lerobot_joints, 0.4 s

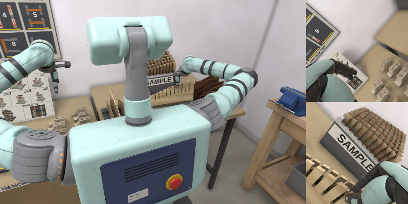R joints 67 91 -59 98 91 -60 53, 563 -425 151, 4 -1 -100, 100 -8 4, 0, tips 15 33 104, 14 46 106, 5 38 53. L joints 82 65 -43 110 105 -114 94, 536 202 263, 0 0 -100, -100 0 0, 81, tips 13 10 103, 18 -89 104, 3 -89 105. Torso joints 229. Base. Camera -317 132 658, 77 -36 -52, -40 -92 4
{"right_j1.pos": 66.7, "right_j2.pos": 91.3, "right_j3.pos": -59.0, "right_j4.pos": 98.3, "right_j5.pos": 90.6, "right_j6.pos": -60.4, "right_j7.pos": 53.5, "right_grip.pos": 0, "right_thumb_x.pos": 14.9, "right_thumb_y.pos": 32.5, "right_thumb_z.pos": 104.0, "right_index_x.pos": 13.5, "right_index_y.pos": 45.8, "right_index_z.pos": 106.0, "right_middle_x.pos": 5.2, "right_middle_y.pos": 38.1, "right_middle_z.pos": 52.7, "left_j1.pos": 81.9, "left_j2.pos": 65.5, "left_j3.pos": -42.7, "left_j4.pos": 109.5, "left_j5.pos": 105.0, "left_j6.pos": -113.6, "left_j7.pos": 94.3, "left_grip.pos": 100, "left_thumb_x.pos": 12.7, "left_thumb_y.pos": 10.3, "left_thumb_z.pos": 103.3, "left_index_x.pos": 17.8, "left_index_y.pos": -89.0, "left_index_z.pos": 104.3, "left_middle_x.pos": 3.5, "left_middle_y.pos": -89.5, "left_middle_z.pos": 105.3, "t1.pos": 229.4, "forward.pos": 0.0, "left.pos": 0.0, "turn_left.pos": 0.0}

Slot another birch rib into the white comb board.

{"right_j1.pos": 66.4, "right_j2.pos": 91.3, "right_j3.pos": -59.0, "right_j4.pos": 98.2, "right_j5.pos": 90.3, "right_j6.pos": -60.1, "right_j7.pos": 53.4, "right_grip.pos": 0, "right_thumb_x.pos": 16.7, "right_thumb_y.pos": 44.4, "right_thumb_z.pos": 99.5, "right_index_x.pos": 15.6, "right_index_y.pos": 33.9, "right_index_z.pos": 101.7, "right_middle_x.pos": 5.2, "right_middle_y.pos": 38.1, "right_middle_z.pos": 52.6, "left_j1.pos": 81.9, "left_j2.pos": 65.5, "left_j3.pos": -42.7, "left_j4.pos": 109.5, "left_j5.pos": 105.0, "left_j6.pos": -113.5, "left_j7.pos": 94.3, "left_grip.pos": 100, "left_thumb_x.pos": 12.7, "left_thumb_y.pos": 10.3, "left_thumb_z.pos": 103.3, "left_index_x.pos": 17.8, "left_index_y.pos": -89.0, "left_index_z.pos": 104.3, "left_middle_x.pos": 3.5, "left_middle_y.pos": -89.5, "left_middle_z.pos": 105.3, "t1.pos": 229.4, "forward.pos": 0.0, "left.pos": 0.0, "turn_left.pos": 0.0}
